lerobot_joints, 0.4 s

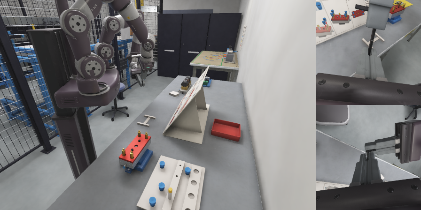R joints -25 -8 42 110 42 40 -21, 291 29 1061, -12 43 -90, -20 87 44, 4. L joints 21 25 38 132 -90 -63 164, 284 61 1003, 20 -88 -44, -97 -23 1, 5. Torso joints 763. Base. Camera 247 -892 1353, 13 88 -47, 99 -14 0
{"right_j1.pos": -25.4, "right_j2.pos": -8.3, "right_j3.pos": 41.6, "right_j4.pos": 109.6, "right_j5.pos": 42.2, "right_j6.pos": 40.3, "right_j7.pos": -21.2, "right_grip.pos": 5, "left_j1.pos": 20.6, "left_j2.pos": 24.8, "left_j3.pos": 37.8, "left_j4.pos": 131.8, "left_j5.pos": -90.4, "left_j6.pos": -63.0, "left_j7.pos": 164.3, "left_grip.pos": 5, "t1.pos": 762.8, "forward.pos": 0.0, "left.pos": 0.0, "turn_left.pos": 0.0}

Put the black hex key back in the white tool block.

{"right_j1.pos": -25.1, "right_j2.pos": -8.4, "right_j3.pos": 41.3, "right_j4.pos": 109.7, "right_j5.pos": 41.9, "right_j6.pos": 40.7, "right_j7.pos": -21.1, "right_grip.pos": 30, "left_j1.pos": 20.6, "left_j2.pos": 24.8, "left_j3.pos": 37.9, "left_j4.pos": 131.7, "left_j5.pos": -90.5, "left_j6.pos": -63.0, "left_j7.pos": 164.2, "left_grip.pos": 0, "t1.pos": 762.8, "forward.pos": 0.0, "left.pos": 0.1, "turn_left.pos": 0.0}
